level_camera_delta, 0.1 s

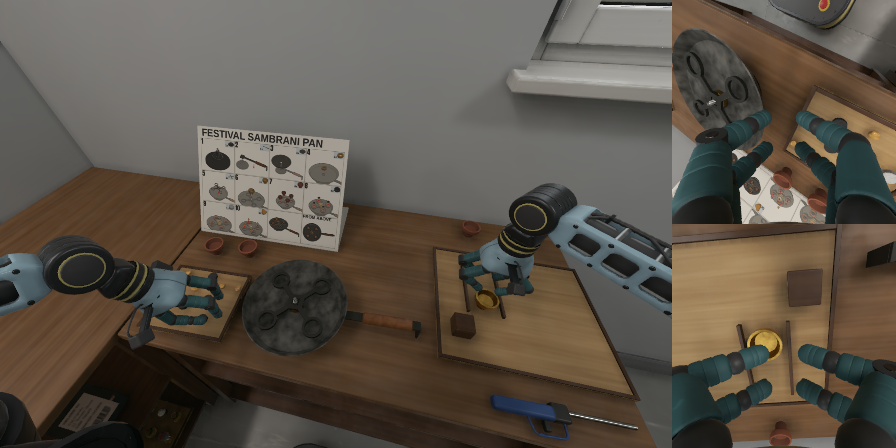R 317 495 306, -1 100 0, -96 -1 28, 23, tips 18 -20 109, 19 19 109, -19 19 109, -19 -19 109. L -249 480 250, 42 89 18, -88 45 -13, 23, tips 19 19 131, 19 -20 131, -19 -19 131, -19 20 131. Base. Head 12 45. Camera 586, 0 71 71, 100 0 0

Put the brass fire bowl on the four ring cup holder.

R525504501500485499499t500500500i500500500m500501500r500500500 L500500500500500500501t500500500i500500500m500499500r500500500 B500500500
